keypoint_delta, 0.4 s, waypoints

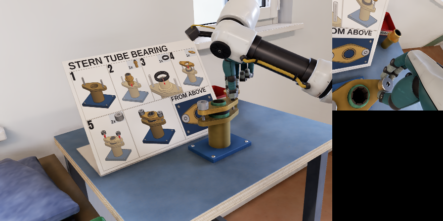R 155 239 747, 0 100 0, 21 0 98, 22, tips 15 27 125, 24 63 126, 6 65 126, -10 40 66, -22 39 60. Base. Camera 383, -3 34 94, 100 9 0

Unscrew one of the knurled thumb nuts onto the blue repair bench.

R500502499508499516491499484t501514496i499495498m500494497r500500495l501501496 B500500500
